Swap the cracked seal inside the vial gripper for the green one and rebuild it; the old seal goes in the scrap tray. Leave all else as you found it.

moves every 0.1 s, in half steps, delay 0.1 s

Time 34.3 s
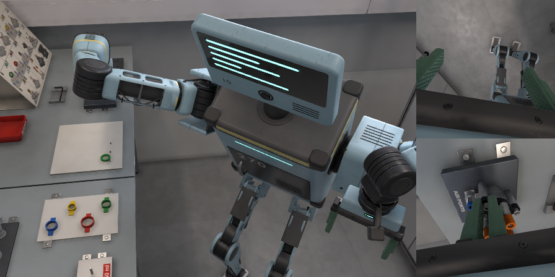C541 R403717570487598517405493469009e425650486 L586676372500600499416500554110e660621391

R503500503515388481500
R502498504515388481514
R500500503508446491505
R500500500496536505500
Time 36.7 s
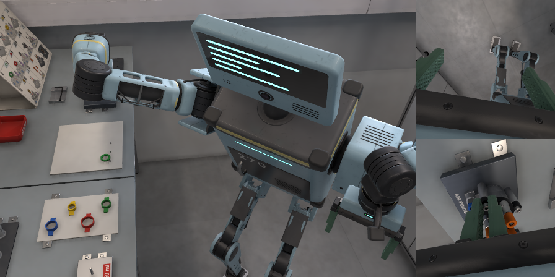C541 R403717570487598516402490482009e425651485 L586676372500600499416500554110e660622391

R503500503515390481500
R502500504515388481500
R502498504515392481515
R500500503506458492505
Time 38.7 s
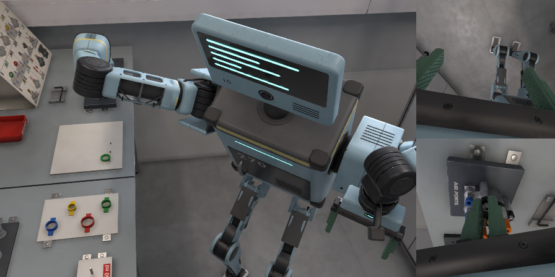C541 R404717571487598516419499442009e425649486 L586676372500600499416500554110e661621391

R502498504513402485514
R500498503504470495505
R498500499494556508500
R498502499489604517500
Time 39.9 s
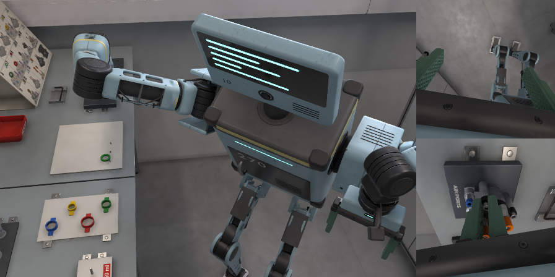C541 R403717571487598516412496452009e425650486 L586676372500600499416500554110e660621391

R502498504515388481500
R502498504509438489514
R500500500497528503505
R498500496489592514500
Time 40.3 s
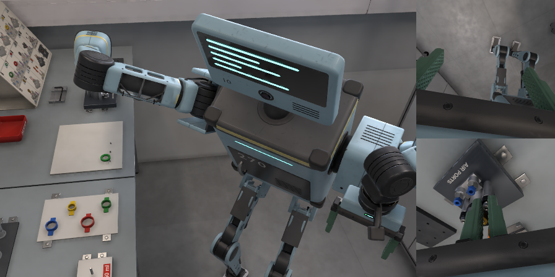C541 R404717571487598516465510407011e427646488 L586676372500600499416500554110e660621391

R497502497485610519500
R497502497485612519500
R496500499485612519500
R496498499490576512486
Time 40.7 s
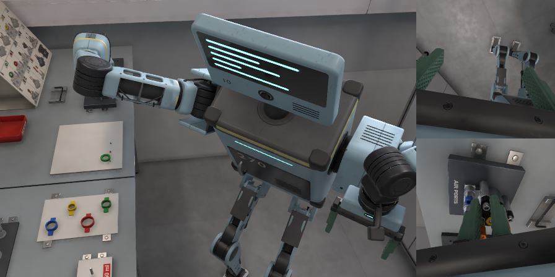C541 R403717571487598516410495456014e425650486 L586676372500600499416500554110e660621391

R500500500501490498500
R503500500511420486500
R504500501514394483500
R503500503515388481500e506478508
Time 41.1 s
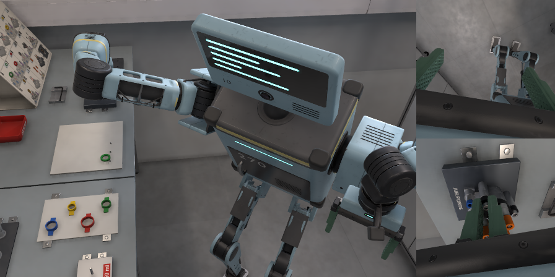C541 R403717571487598516409495459009e425651486 L586676372500600499416500554110e660621391

R503500503515386481500
R502498504513408485515
R502500501503492497505
R500500497491572511500
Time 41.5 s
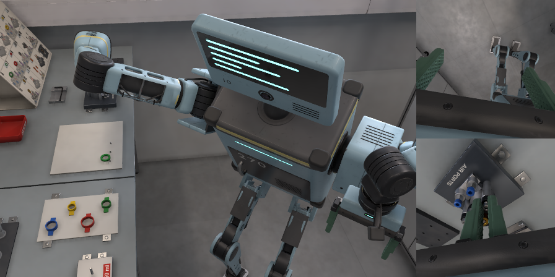C541 R404717571487598516465510407013e427646487 L586676372500600499416500554110e661622391

R497502497486608517500
R497502497485612519500
R497500497485610519500
R496498499488600518486
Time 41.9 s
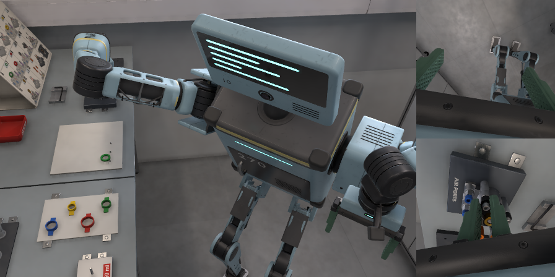C541 R403717571487598516414497449014e425650486 L586676372500600499416500554110e660621391

R497500500496530505500
R502500501508446491500e505484504
R503500503513404485500
R503500503514396483500
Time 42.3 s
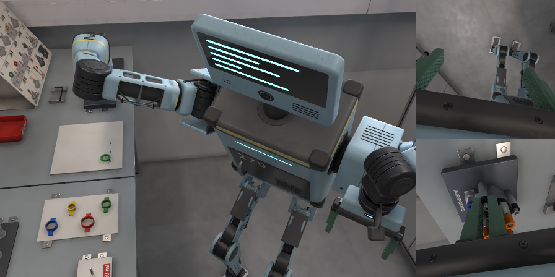C541 R403717571487598516405493468009e425650486 L586676372500600499416500554110e660622391

R503500503514396483500
R502498504514400483515
R500498503510434488505
R502498501505474497500
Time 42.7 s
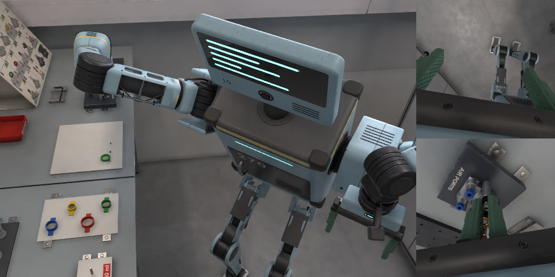C541 R404717571487598516454508411009e426647487 L586676372500600499416500554110e660622391

R500500500
R500500500499506502500
R498502499494544508500
R498502499489588514500
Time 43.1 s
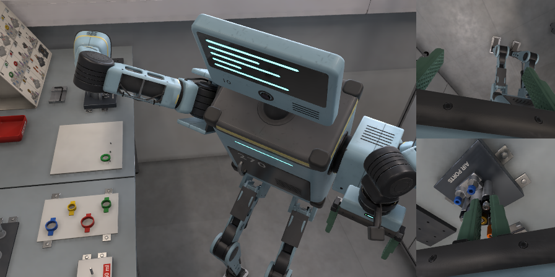C541 R404716571486598516464510407014e427646487 L586676372500600499416500554110e660622391

R498502496484608516500
R495500496485610519500
R497500497487594515500
R498500499491564511486
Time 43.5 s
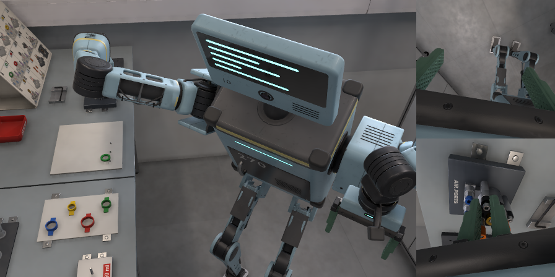C541 R403717571487598516411496455014e425650486 L586676372500600499416500554110e660622391

R500500500500502500500
R502500501508442491500
R503500503511412486500
R503500503513404485500
